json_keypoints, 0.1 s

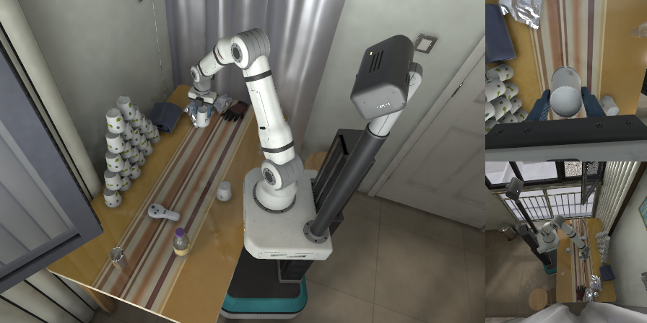R 354 -414 275, 0 0 -100, -95 31 0, 51. Base. Camera 281 649 1297, -8 -61 -79, -100 1 9
{"arm": {"points": [354.8, -414.0, 395.1, 388.2, -425.4, 275.1, 320.6, -403.6, 275.2]}, "base": [0.0, 0.0, 0.000]}

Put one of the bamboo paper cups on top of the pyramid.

{"arm": {"points": [393.8, -397.5, 431.3, 426.6, -407.3, 311.3, 360.8, -386.6, 311.4]}}
